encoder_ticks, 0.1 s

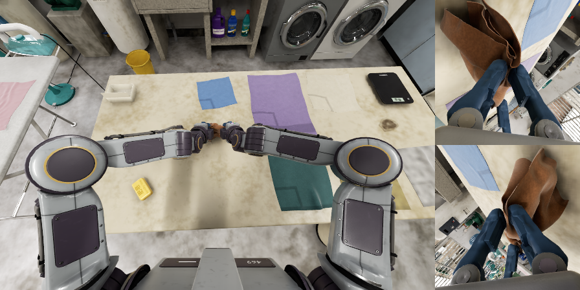R joints 109 17 58 99 38 25 -109, 508 -36 936, 68 26 -69, -71 -1 -70, 3. L joints 120 8 42 101 29 22 -95, 507 44 936, 68 -22 -69, 72 1 70, 3. Torso joints 464. Base. Head 0 69. Camera 216 0 1481, 36 0 -93, 0 -100 0
3292,2240,2712,3171,2480,2338,806,3,3416,2137,2529,3195,2375,2293,968,3,464,0,0,2048,2049,2830

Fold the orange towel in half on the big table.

3263,2253,2686,3287,2451,2519,826,5,3393,2120,2518,3297,2391,2476,1019,0,464,0,0,2048,2050,2830
